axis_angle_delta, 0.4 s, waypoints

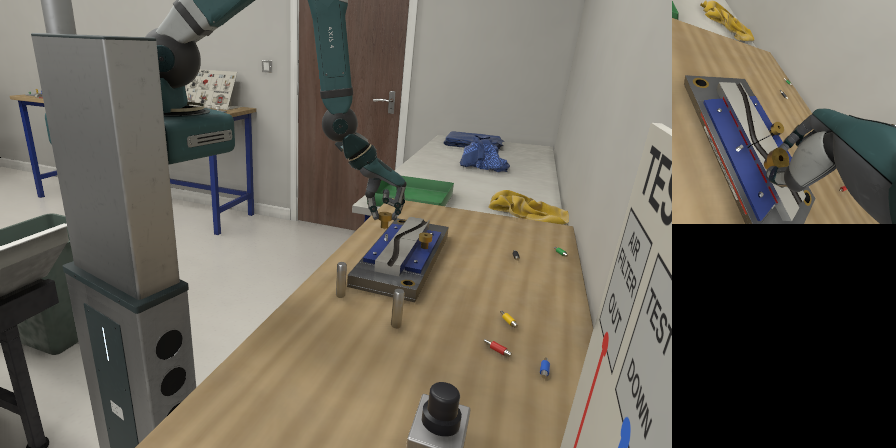R 343 -357 126, 0 0 -100, 60 -80 0, 14, tips 15 27 124, 15 67 125, 6 45 63. Base. Camera -550 -836 490, 77 53 -36, 58 -81 4

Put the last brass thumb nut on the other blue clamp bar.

position: 4.4 1.7 -1.9; rotation: 0.04 -0.07 1.00 5.4; gripper: 0.0; thumb: 0.1 1.5 -0.4; index: 0.2 -1.5 -0.4; middle: 0.0 0.0 0.0
